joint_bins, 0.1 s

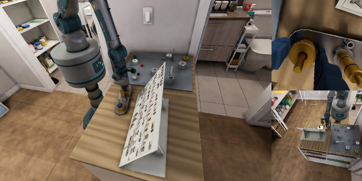R joints 27 44 120 0 15 150, 432 -207 46, 0 0 -100, 4 -100 0, 49. Torso joints 305. Base. Camera 693 -761 615, -23 68 -70, 97 24 -8

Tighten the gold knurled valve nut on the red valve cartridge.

127 129 127 127 129 116 152 128 128 128 128
